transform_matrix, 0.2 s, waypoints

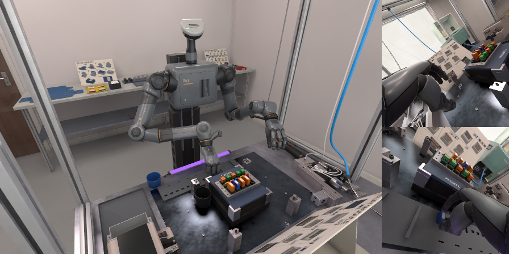R 475 -74 40, 0 0 -100, 99 -14 0, 11, tips 16 27 123, 25 66 125, 6 44 72, -13 41 64. L 549 205 163, 42 -20 -88, -81 35 -47, 55, tips 17 -11 124, 27 -82 125, 6 -83 125, -16 -84 121. Base. Camera 1126 -445 692, -82 33 -47, 38 92 -3
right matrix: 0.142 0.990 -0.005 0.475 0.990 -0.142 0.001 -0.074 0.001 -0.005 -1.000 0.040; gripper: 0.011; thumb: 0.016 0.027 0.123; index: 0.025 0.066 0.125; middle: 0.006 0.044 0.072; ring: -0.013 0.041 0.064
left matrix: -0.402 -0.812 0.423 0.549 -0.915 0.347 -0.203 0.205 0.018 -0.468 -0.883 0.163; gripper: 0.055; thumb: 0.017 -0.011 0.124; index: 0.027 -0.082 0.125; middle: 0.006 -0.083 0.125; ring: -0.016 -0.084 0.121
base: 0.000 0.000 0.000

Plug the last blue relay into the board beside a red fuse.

right matrix: 0.139 0.990 -0.007 0.475 0.990 -0.139 0.002 -0.074 0.001 -0.007 -1.000 0.043; gripper: 0.000; thumb: 0.019 0.049 0.117; index: 0.024 0.046 0.118; middle: 0.006 0.044 0.070; ring: -0.013 0.041 0.061
left matrix: -0.402 -0.812 0.422 0.549 -0.915 0.347 -0.203 0.205 0.018 -0.468 -0.883 0.163; index: 0.027 -0.083 0.125
